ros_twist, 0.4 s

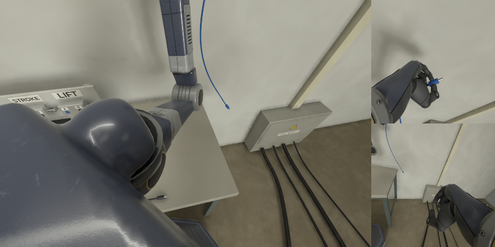R 381 -474 1271, 1 44 -90, 82 51 26, 10, tips 17 29 106, 18 64 108, 6 44 74, -10 40 66, -21 39 59. L 555 483 1456, 96 -15 -25, -16 -99 0, 2, tips 18 -34 106, 18 -58 108, 7 -45 63, -10 -43 56, -22 -42 51. Base. Head 50 50. Camera 83 58 1514, 41 49 -77, 77 -64 0

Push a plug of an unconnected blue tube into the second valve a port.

right_twist: {linear: {x: 0.000, y: 0.000, z: 0.000}, angular: {x: 0.00, y: 0.00, z: 0.00}}
right_gripper: {position: 0.009}
right_thumb: {thumb_x: 0.000, thumb_y: 0.000, thumb_z: 0.000}
right_index: {index_x: 0.000, index_y: 0.000, index_z: 0.000}
right_middle: {middle_x: 0.000, middle_y: 0.000, middle_z: 0.000}
right_ring: {ring_x: 0.000, ring_y: 0.000, ring_z: 0.000}
right_little: {little_x: 0.000, little_y: 0.000, little_z: 0.000}
left_twist: {linear: {x: -0.021, y: -0.213, z: 0.094}, angular: {x: -0.02, y: -0.18, z: 0.08}}
left_gripper: {position: 0.000}
left_thumb: {thumb_x: 0.002, thumb_y: -0.020, thumb_z: -0.013}
left_index: {index_x: 0.006, index_y: 0.020, index_z: -0.015}
left_middle: {middle_x: 0.000, middle_y: 0.000, middle_z: 0.000}
left_ring: {ring_x: 0.000, ring_y: 0.000, ring_z: 0.000}
left_little: {little_x: 0.000, little_y: 0.000, little_z: 0.000}
cmd_vel: {linear: {x: 0.000, y: 0.000}, angular: {z: 0.000}}
head: {pan: 0.00, tilt: 0.00}
